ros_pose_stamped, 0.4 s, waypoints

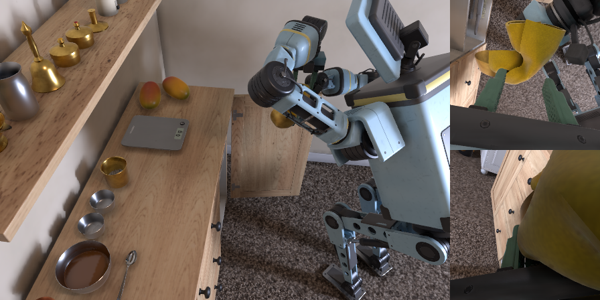R 410 196 806, -28 89 -35, 60 45 66, 4. L 408 169 963, 0 0 -100, -63 -78 0, 50. Camera -258 1027 1687, 56 -43 -71, -61 -79 0
right_pose: {position: {x: 0.4095, y: 0.1956, z: 0.8063}, orientation: {x: -0.195, y: -0.798, z: -0.489, w: 0.295}}
right_gripper: {position: 0.0041}
left_pose: {position: {x: 0.4085, y: 0.1688, z: 0.9631}, orientation: {x: 0.943, y: -0.334, z: 0.001, w: 0.002}}
left_gripper: {position: 0.0502}

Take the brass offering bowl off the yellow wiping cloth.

right_pose: {position: {x: 0.4095, y: 0.1955, z: 0.8066}, orientation: {x: -0.195, y: -0.797, z: -0.489, w: 0.295}}
right_gripper: {position: 0.0000}
left_pose: {position: {x: 0.4610, y: 0.1633, z: 0.9969}, orientation: {x: 0.943, y: -0.334, z: 0.001, w: 0.000}}
